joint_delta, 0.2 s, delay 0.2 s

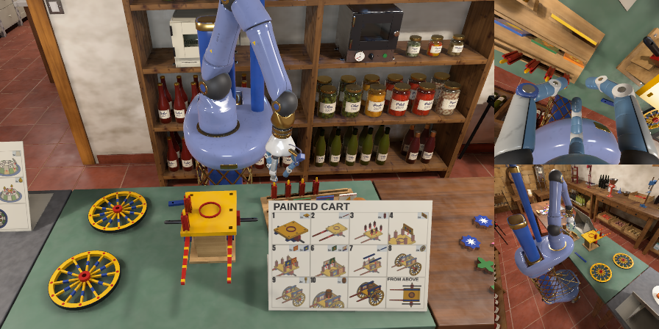R joints -41 17 -1 132 -4 32 128, 319 198 176, 1 -5 -100, 8 -100 5, 33, tips 0 -25 146, 21 12 147, -21 12 146. Torso joints 595. Base. Camera 1284 90 937, -80 1 -60, 3 100 -2

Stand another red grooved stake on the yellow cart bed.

R382560529452517479627501i500500500m500500500 B500500500
